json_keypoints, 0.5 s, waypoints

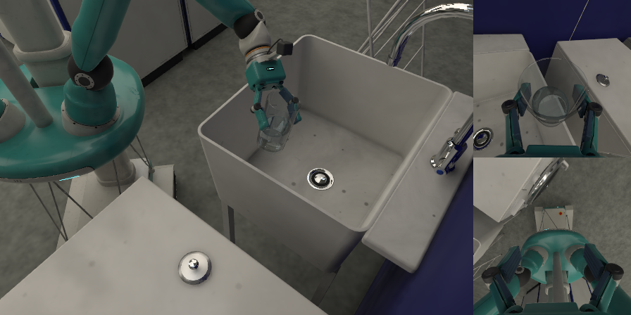R 371 16 644, 0 0 -100, 0 -100 0, 96. L 316 639 444, 87 17 -46, 30 -93 23, 67. Camera 811 516 980, -61 3 -79, 10 99 -4
{"right": {"points": [371.2, 15.8, 763.9, 371.1, 73.9, 644.0, 371.2, -42.1, 643.8]}, "left": {"points": [212.0, 618.9, 499.1, 329.5, 598.3, 453.5, 303.5, 679.4, 433.8]}}

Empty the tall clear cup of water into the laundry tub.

{"right": {"points": [371.2, 15.7, 764.0, 371.1, 73.7, 644.1, 371.2, -42.3, 644.0]}, "left": {"points": [186.5, 689.2, 414.9, 309.0, 686.8, 385.1, 275.5, 744.0, 344.4]}}
